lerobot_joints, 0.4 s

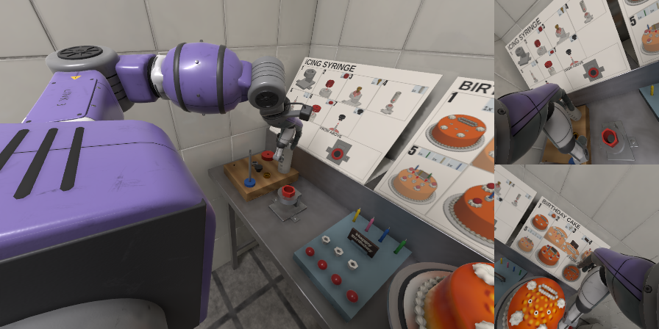R joints 140 33 -61 108 -100 112 -111, 477 -86 386, 0 0 -100, 100 0 0, 96, tips 15 -12 123, 21 106 124, 4 106 125, -13 107 122. L joints 21 101 14 121 70 -68 62, 474 386 182, -1 -1 -100, -93 -37 2, 35, tips 16 -12 114, 16 -79 111, 6 -44 74, -10 -40 66. Torso joints 362. Base. Head 58 35. Camera 152 74 458, 43 69 -58, 85 -53 0
{"right_j1.pos": 139.5, "right_j2.pos": 33.1, "right_j3.pos": -61.2, "right_j4.pos": 107.8, "right_j5.pos": -100.1, "right_j6.pos": 111.7, "right_j7.pos": -111.1, "right_grip.pos": 100, "right_thumb_x.pos": 14.9, "right_thumb_y.pos": -11.9, "right_thumb_z.pos": 123.1, "right_index_x.pos": 21.1, "right_index_y.pos": 105.6, "right_index_z.pos": 124.2, "right_middle_x.pos": 3.9, "right_middle_y.pos": 106.2, "right_middle_z.pos": 125.3, "right_ring_x.pos": -12.5, "right_ring_y.pos": 106.7, "right_ring_z.pos": 121.6, "left_j1.pos": 21.0, "left_j2.pos": 101.4, "left_j3.pos": 13.9, "left_j4.pos": 121.1, "left_j5.pos": 70.2, "left_j6.pos": -67.6, "left_j7.pos": 61.7, "left_grip.pos": 36, "left_thumb_x.pos": 15.8, "left_thumb_y.pos": -11.8, "left_thumb_z.pos": 113.6, "left_index_x.pos": 15.7, "left_index_y.pos": -79.1, "left_index_z.pos": 110.7, "left_middle_x.pos": 5.9, "left_middle_y.pos": -43.6, "left_middle_z.pos": 74.4, "left_ring_x.pos": -10.0, "left_ring_y.pos": -40.3, "left_ring_z.pos": 66.0, "t1.pos": 362.0, "forward.pos": 0.0, "left.pos": 0.0, "turn_left.pos": 0.0, "pan.pos": 58.0, "tilt.pos": 35.4}

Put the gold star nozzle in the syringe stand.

{"right_j1.pos": 139.6, "right_j2.pos": 33.1, "right_j3.pos": -61.2, "right_j4.pos": 107.8, "right_j5.pos": -100.1, "right_j6.pos": 111.7, "right_j7.pos": -111.1, "right_grip.pos": 100, "right_thumb_x.pos": 14.9, "right_thumb_y.pos": -11.9, "right_thumb_z.pos": 123.1, "right_index_x.pos": 21.1, "right_index_y.pos": 105.6, "right_index_z.pos": 124.2, "right_middle_x.pos": 3.9, "right_middle_y.pos": 106.2, "right_middle_z.pos": 125.3, "right_ring_x.pos": -12.6, "right_ring_y.pos": 106.7, "right_ring_z.pos": 121.6, "left_j1.pos": 33.4, "left_j2.pos": 82.1, "left_j3.pos": 14.0, "left_j4.pos": 106.6, "left_j5.pos": 81.0, "left_j6.pos": -71.5, "left_j7.pos": 9.0, "left_grip.pos": 26, "left_thumb_x.pos": 16.4, "left_thumb_y.pos": -19.2, "left_thumb_z.pos": 106.9, "left_index_x.pos": 16.3, "left_index_y.pos": -73.1, "left_index_z.pos": 107.3, "left_middle_x.pos": 5.9, "left_middle_y.pos": -43.5, "left_middle_z.pos": 74.3, "left_ring_x.pos": -10.0, "left_ring_y.pos": -40.3, "left_ring_z.pos": 66.1, "t1.pos": 362.0, "forward.pos": 0.0, "left.pos": 0.1, "turn_left.pos": 0.0, "pan.pos": 58.0, "tilt.pos": 35.4}
